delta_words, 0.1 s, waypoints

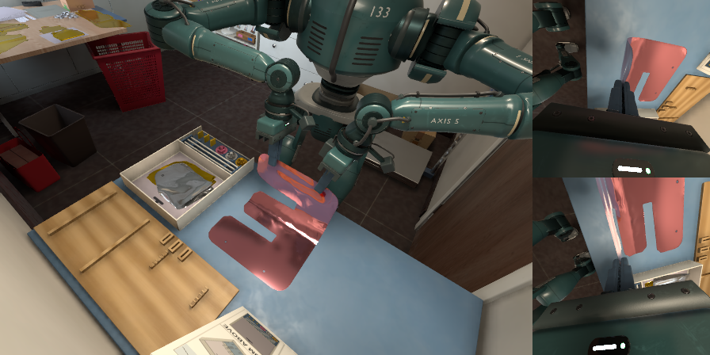R 58 457 477, 0 98 -22, -58 -18 -79, 2. L 170 458 397, -24 97 -5, -59 -19 -78, 2. Base. Camera 1371, 6 74 67, 100 -8 0

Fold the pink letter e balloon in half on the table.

R left 44 up 9 near 60 tipaway 10 tipright 8 open 4 L left 43 up 9 near 58 tipaway 10 tipright 7 open 4 B500500500
